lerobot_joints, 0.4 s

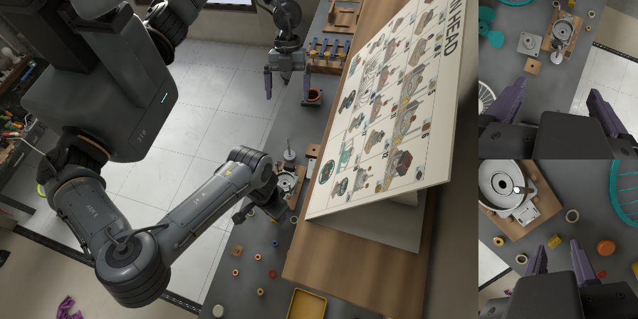R joints 105 27 -112 109 -70 4 104, 458 -113 66, 7 1 -100, 92 -39 6, 38. L joints 119 66 -105 127 -62 25 80, 412 189 219, 9 -49 -87, -98 -18 0, 94. Torso joints 456. Base. Camera 631 -364 907, -34 40 -85, 91 36 -20
{"right_j1.pos": 104.8, "right_j2.pos": 26.9, "right_j3.pos": -112.1, "right_j4.pos": 108.9, "right_j5.pos": -70.2, "right_j6.pos": 3.9, "right_j7.pos": 104.0, "right_grip.pos": 40, "left_j1.pos": 119.0, "left_j2.pos": 66.1, "left_j3.pos": -104.6, "left_j4.pos": 126.7, "left_j5.pos": -62.2, "left_j6.pos": 24.6, "left_j7.pos": 80.0, "left_grip.pos": 100, "t1.pos": 455.5, "forward.pos": 0.0, "left.pos": 0.0, "turn_left.pos": 0.0}

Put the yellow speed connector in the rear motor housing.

{"right_j1.pos": 107.4, "right_j2.pos": 25.5, "right_j3.pos": -115.0, "right_j4.pos": 108.2, "right_j5.pos": -68.7, "right_j6.pos": 9.0, "right_j7.pos": 73.6, "right_grip.pos": 40, "left_j1.pos": 118.8, "left_j2.pos": 66.1, "left_j3.pos": -104.7, "left_j4.pos": 126.8, "left_j5.pos": -62.1, "left_j6.pos": 24.4, "left_j7.pos": 79.9, "left_grip.pos": 100, "t1.pos": 456.7, "forward.pos": 0.0, "left.pos": 0.0, "turn_left.pos": 0.0}
